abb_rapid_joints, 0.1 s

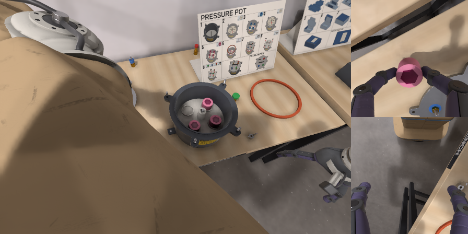R joints 93 5 -96 80 -84 3 75, 398 -94 128, 0 0 -100, 0 100 0, 126, tips 0 -74 146, 0 74 147. L joints 60 141 -136 103 -21 12 -86, -170 585 62, 0 0 -100, 70 72 0, 36, tips 0 26 146, 0 -26 146. Torso joints 515. Base. Head 55 60. Camera 55 57 587, 29 41 -87, 82 -57 0
T_ROB_R: MoveAbsJ [92.7,5.0,-96.4,80.5,-84.1,2.7,75.5], vmax, fine, tool0;
T_ROB_R: g_MoveTo 126.1;
T_ROB_R: Set_thumb [0.0,-74.4,146.1];
T_ROB_R: Set_index [0.0,73.6,146.7];
T_ROB_L: MoveAbsJ [59.7,141.5,-136.5,103.2,-21.2,11.8,-86.1], vmax, fine, tool0;
T_ROB_L: g_MoveTo 36.2;
T_ROB_L: Set_thumb [0.0,26.4,145.9];
T_ROB_L: Set_index [0.0,-26.4,146.1];
Set_torso [514.5];
Set_base [0.0,0.0,0.0];
Set_head [55.0,59.9];

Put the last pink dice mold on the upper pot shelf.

T_ROB_R: MoveAbsJ [92.7,5.0,-96.4,80.4,-84.1,2.7,75.5], vmax, fine, tool0;
T_ROB_L: MoveAbsJ [54.1,138.7,-129.3,104.2,-22.3,14.1,-86.2], vmax, fine, tool0;
T_ROB_L: g_MoveTo 21.3;
T_ROB_L: Set_thumb [0.0,12.8,141.9];
T_ROB_L: Set_index [0.0,-6.5,140.1];
Set_base [0.0,0.1,0.0];
